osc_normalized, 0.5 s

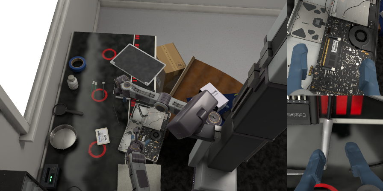R 539 -372 45, -3 -3 -100, -44 90 -1, 28. L 379 -94 109, -6 -71 -70, -100 9 0, 72. Base. Camera 301 486 1491, 7 -53 -85, -98 -20 4

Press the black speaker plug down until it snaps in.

[-0.045, -0.095, -0.042, 0.037, -0.044, -0.521, 0.22, 0.000, 0.000, 0.000, 0.000, 0.000, 0.000, -1.00, 0.000, 0.000, 0.000]
